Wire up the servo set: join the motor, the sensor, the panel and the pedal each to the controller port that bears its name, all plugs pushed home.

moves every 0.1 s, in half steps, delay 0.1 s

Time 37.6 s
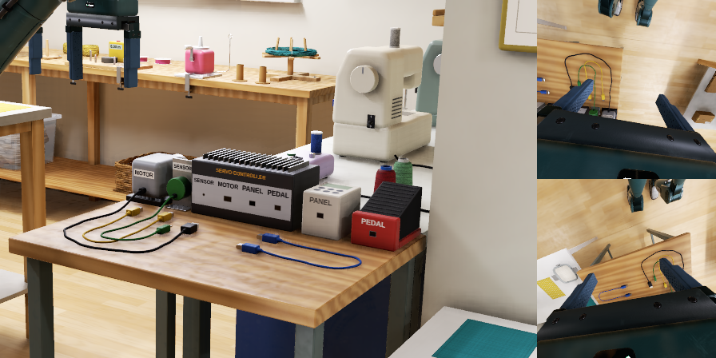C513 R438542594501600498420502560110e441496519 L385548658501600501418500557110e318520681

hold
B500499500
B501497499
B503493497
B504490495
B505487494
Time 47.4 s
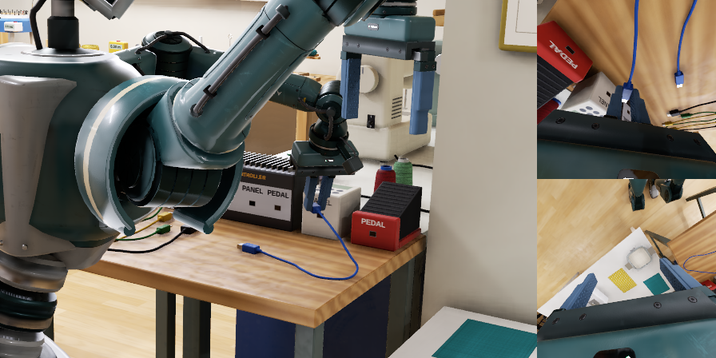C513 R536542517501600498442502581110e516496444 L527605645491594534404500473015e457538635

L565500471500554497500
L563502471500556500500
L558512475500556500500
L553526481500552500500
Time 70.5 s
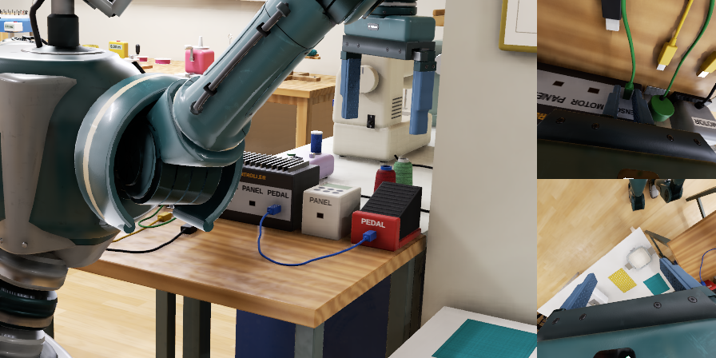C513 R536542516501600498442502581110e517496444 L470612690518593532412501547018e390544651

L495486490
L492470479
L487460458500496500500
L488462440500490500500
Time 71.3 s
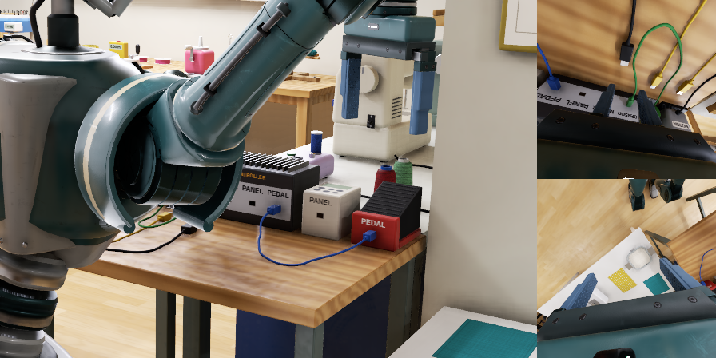C513 R536542517501600498442502581110e517496444 L467606671515593533408502539040e384543650

L500512462
L499506475500498500500
L497504486
hold
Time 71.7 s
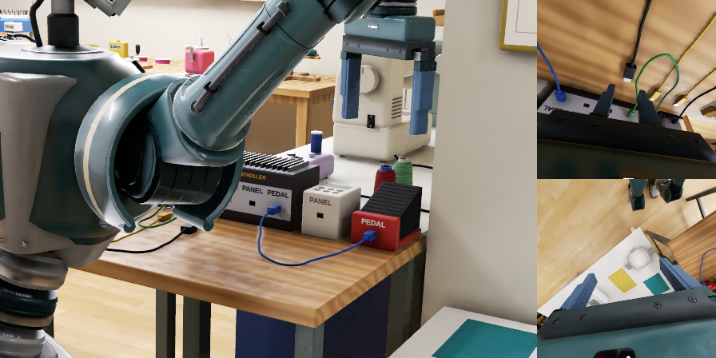C513 R536542517501600498442502581110e517496444 L467608663514593533407501536040e385543650

hold
L500500500
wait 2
L511510494500500500492
L521522492
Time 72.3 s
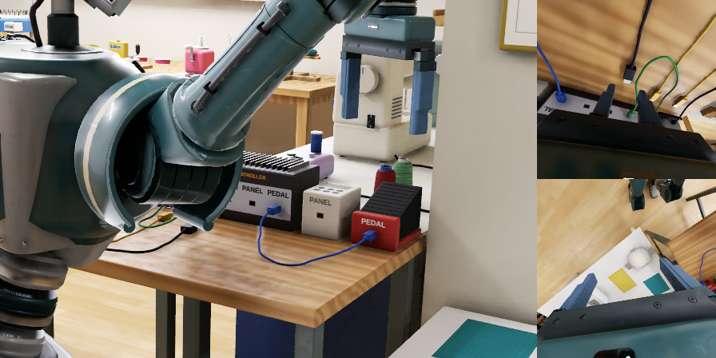C513 R536542517501600498442502581110e517496444 L468609663514593533407501536034e386543650

L517532494500502500500
L507536498
L497532500
L492524503
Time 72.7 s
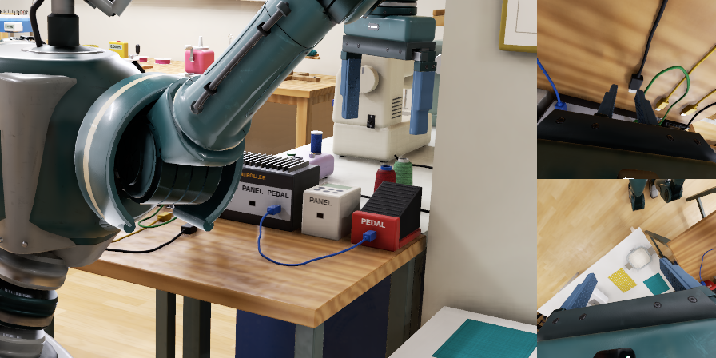C513 R536542517501600498442502581110e517496444 L470615662514593533407501536032e389543651

L487516505
L486510506
L490514505
L496518502
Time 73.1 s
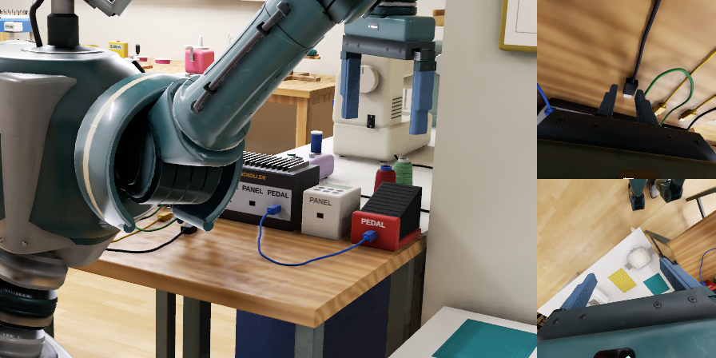C513 R536542517501600498442502581110e517496444 L467619663514593533407501537032e387545651

L500516503
L500512503
hold
hold
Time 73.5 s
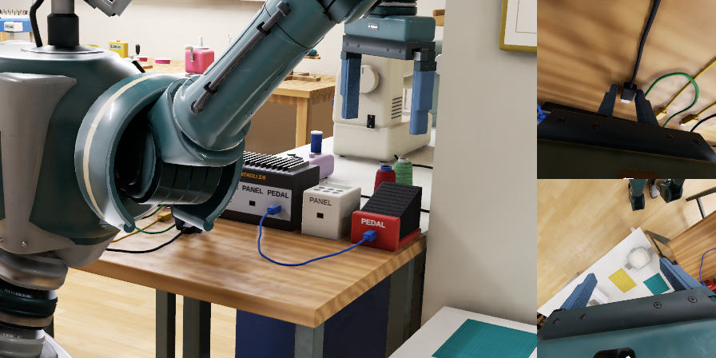C513 R536542517501600498442502581110e517496444 L467622664514593533407501536032e387546651

hold
L500500500500500500468
hold
hold
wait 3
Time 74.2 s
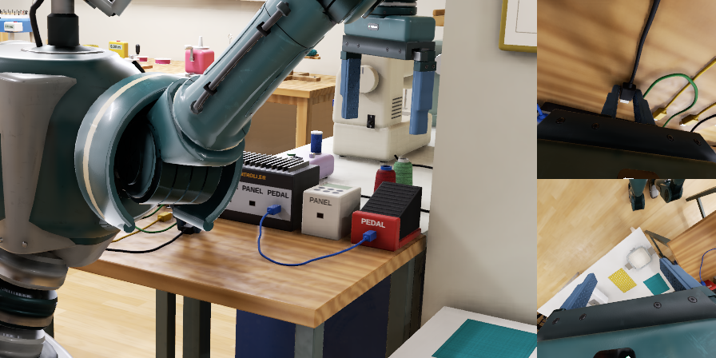C513 R536542517501600498442502581110e517496444 L467622664514593533407501536021e387546651

hold
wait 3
L503478503
L509456508500502500500
L533448520500510500500e517478502
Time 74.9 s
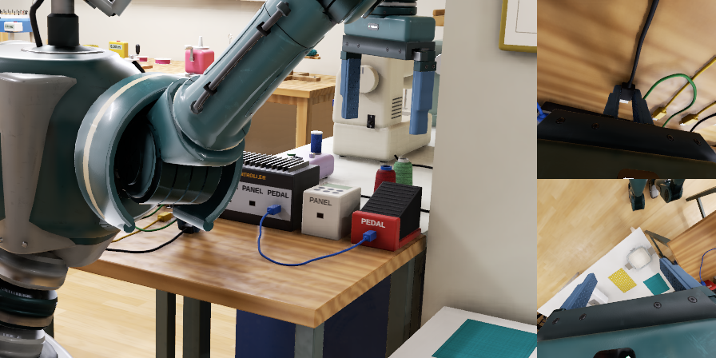C513 R536542517501600498442502581110e517496444 L468619664514593533407501537021e387545651

L556456533500516500500
L558476543500514500500
L543500542500510500500
L527506536
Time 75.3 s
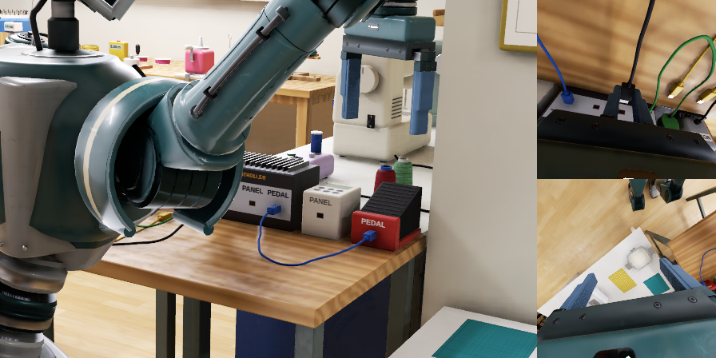C513 R536542517501600498442502581110e516497444 L477612670517594531411501545021e394541652

L517502526
L509502514
L503502506
hold
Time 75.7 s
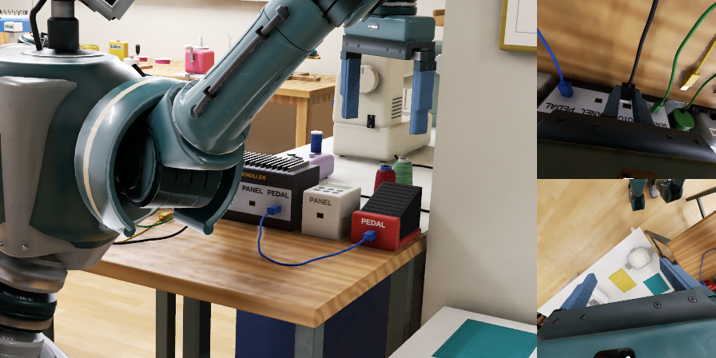C513 R536542517501600498442502581110e516497444 L481613676518594531412501547021e398541653

L500500500
hold
hold
L495502512
L490502523499500501500
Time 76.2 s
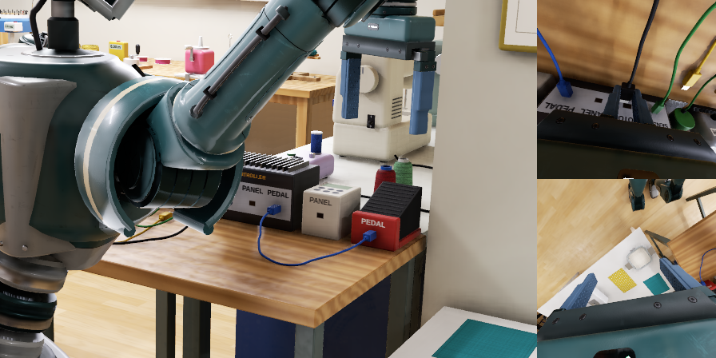C513 R536542517501600498442502581110e516497444 L481613677518593531412501547021e398542653

L495500523
L505500515
L509498514
L508498515
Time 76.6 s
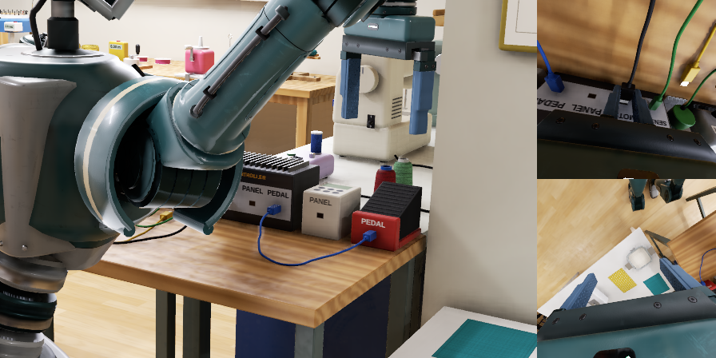C513 R536542517501600498442502581110e516497444 L481613681517594530412501547021e399542653

L505500510
hold
L502500504
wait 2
L505500510
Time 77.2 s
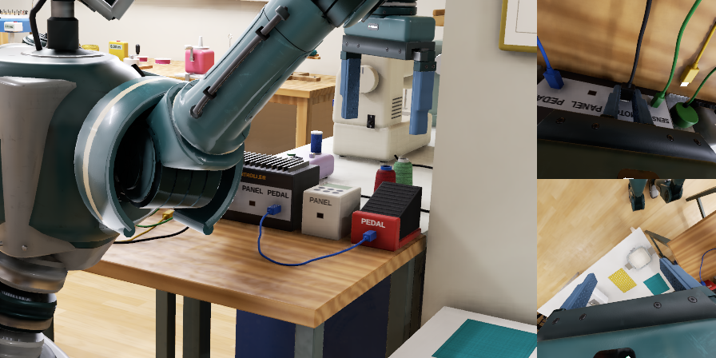C513 R536542516501600498442502581110e516497444 L481613682517594530412501547021e400542653

L509500514
L509500517
L509500517
L508500512
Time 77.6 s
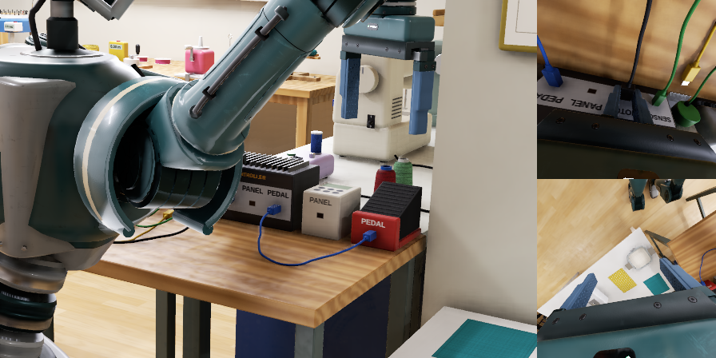C513 R536542516501600498442502581110e516497444 L482613684516594529412501547021e401542653

hold
L506500505
L501500501
hold
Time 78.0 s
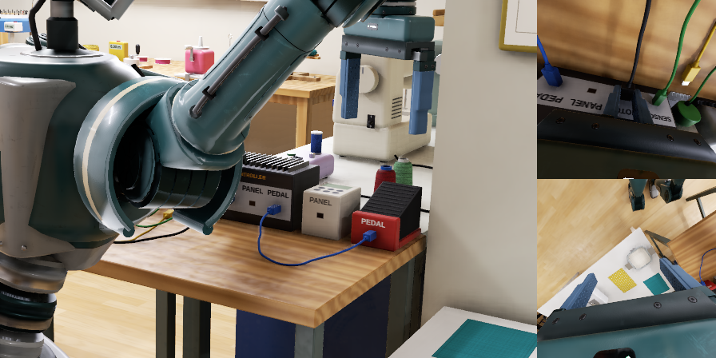C513 R536542517501600498442502581110e516497444 L482613684517594530412501547021e401542653

L503500500
hold
hold
L503500497500502500509
L504502496
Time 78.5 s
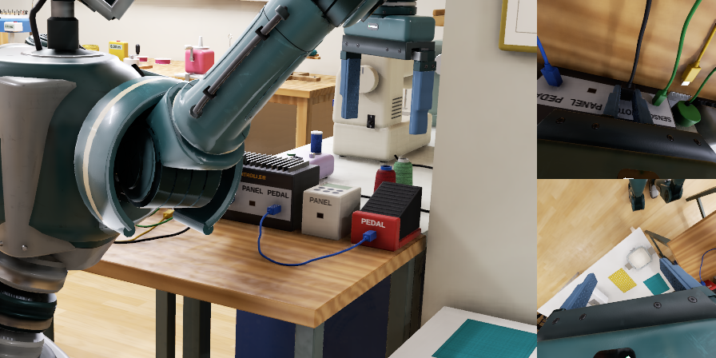C513 R536542517501600498442502581110e516497444 L482613684517594530412501547021e401542653

L503500494500500500509
L501500493500500500509
hold
L501500493499502499509
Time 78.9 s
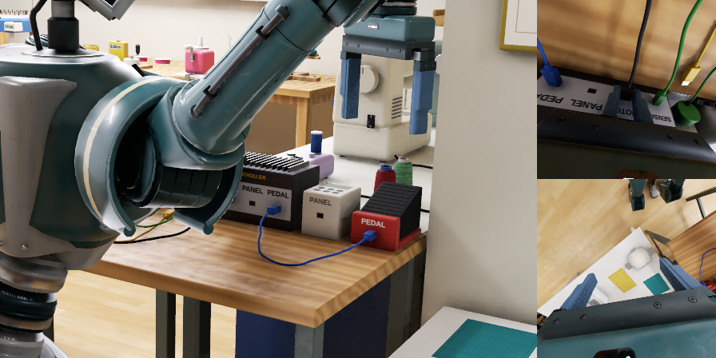C513 R536542517501600498442502581110e516497444 L482613684516594531411500546022e401542653

hold
L503500494499500499509
hold
hold
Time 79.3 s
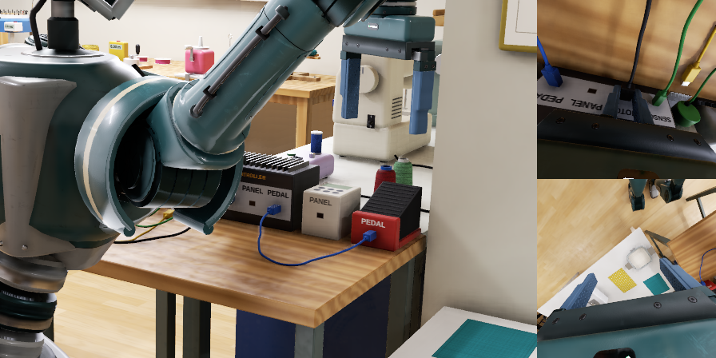C513 R536542517501600498442502581110e516497444 L482613684517594531411501546022e401542653

L503500494500502500514
L503500494500502500504
L499496499500500500509
L494480492
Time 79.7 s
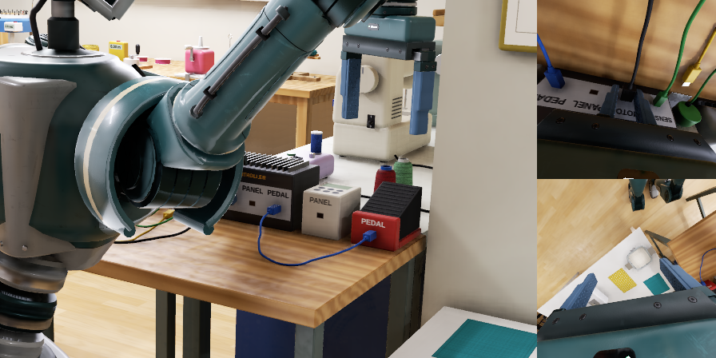C513 R536542516501600498442502581110e516497444 L482613683517594531412501547028e401542653

L484462485e476484497
L460458485500498500500
L435470491500494500494
L418492500499492499500
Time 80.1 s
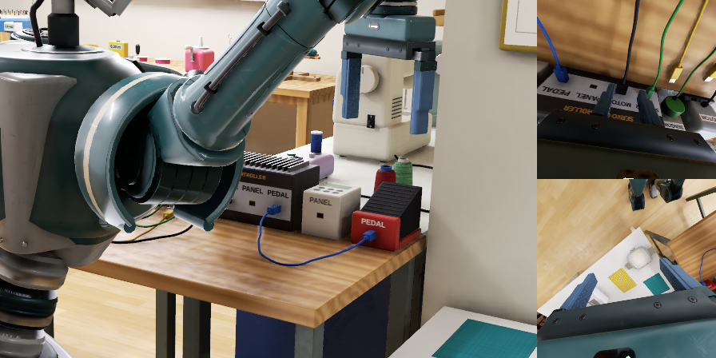C513 R536542516501600498442502581110e517496444 L476605680517593531411501546039e395540652

L413512509500492500500
L425518513499492501500
L441514511499494501500
L458510510
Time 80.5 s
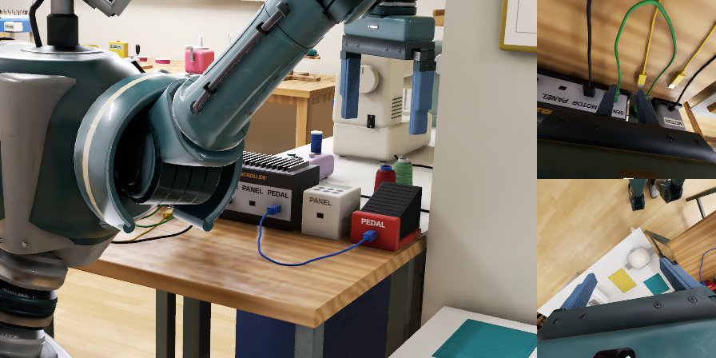C513 R536542517501600498442502581110e517496444 L458607682515594532408501540034e376545647

L471508508500498500500
L483504506
L492502503
hold
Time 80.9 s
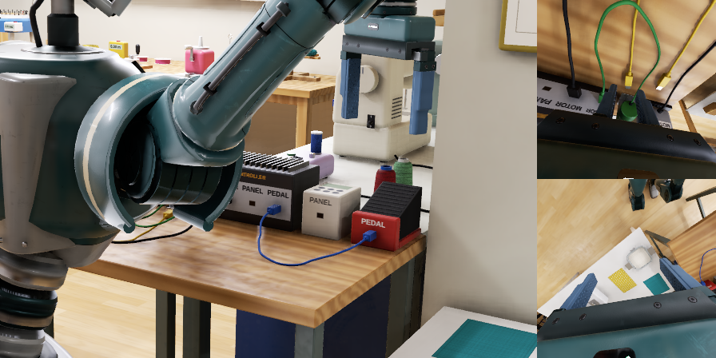C513 R536542517501600498442502581110e517496444 L453608683515594532408501539034e373547645

hold
L500500500
hold
L500502500500498500491
L503514508500492500500
L508528518500486500500
L509538519500482500500
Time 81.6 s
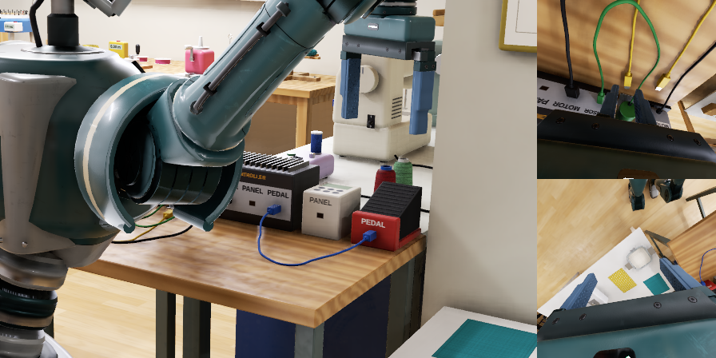C513 R536542517501600498442502581110e517496444 L454610684514594532406501535025e375546646

L509542517500482500500
L506540511
L502534504
L500524500
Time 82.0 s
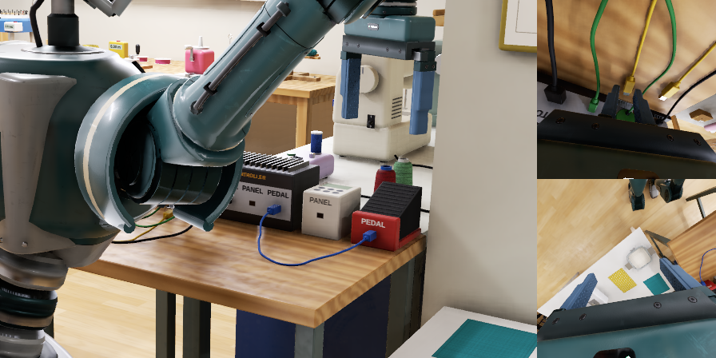C513 R536542517501600498442502581110e517496444 L455618688510594533403501526025e380546648

L500512500
hold
L500502500
L500500500500498500475
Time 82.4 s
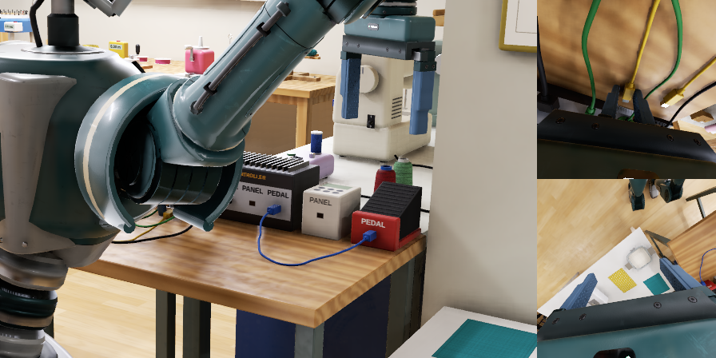C513 R536542517501600498442502581110e517496444 L455622688510594534404501526025e380547649

hold
L500500500
hold
hold
